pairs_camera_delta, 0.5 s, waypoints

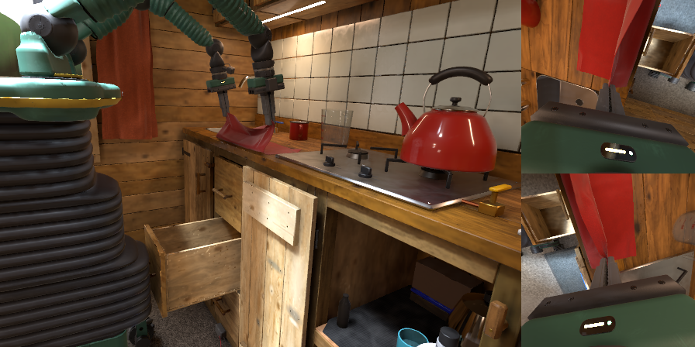R 33 -176 1051, 13 93 35, 85 -29 44, 4. L -148 -257 1343, 13 93 34, -85 28 -44, 2. Base. Camera 1117, 4 -97 -25

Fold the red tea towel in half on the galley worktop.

R: position x=+43 y=+49 z=+40 rotation rx=-0.7 ry=+0.2 rz=+0.5 grip=-4 | L: position x=+43 y=+47 z=+41 rotation rx=-0.5 ry=-0.3 rz=+0.9 grip=-2 | base forward=+0 left=+0 turn_left=+0.0
